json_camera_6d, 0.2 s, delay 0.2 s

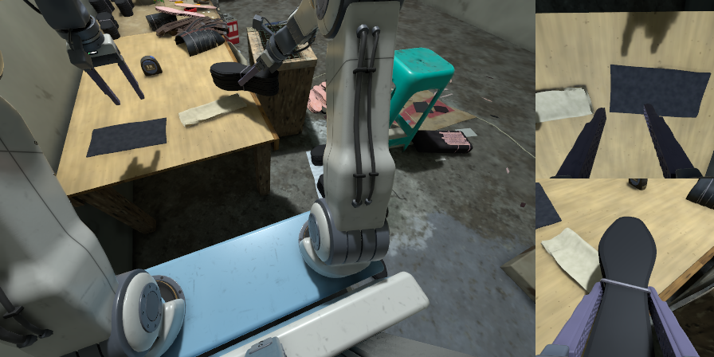R -73 -348 668, -66 15 73, 38 -77 50, 55. L -372 -218 520, -5 44 90, -91 35 -22, 50. Camera 899, 0 -54 -84
{"right": {"position": [-0.073, -0.348, 0.668], "rotation": [-0.642, -0.616, -0.456, 0.384, -0.773, 0.504], "gripper": 0.055}, "left": {"position": [-0.372, -0.218, 0.520], "rotation": [0.414, 0.828, -0.379, -0.909, 0.351, -0.225], "gripper": 0.050}}

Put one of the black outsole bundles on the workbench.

{"right": {"position": [-0.188, -0.389, 0.698], "rotation": [-0.590, -0.695, -0.410, 0.524, -0.716, 0.461], "gripper": 0.046}, "left": {"position": [-0.372, -0.218, 0.520], "rotation": [0.413, 0.829, -0.378, -0.909, 0.351, -0.224], "gripper": 0.050}}
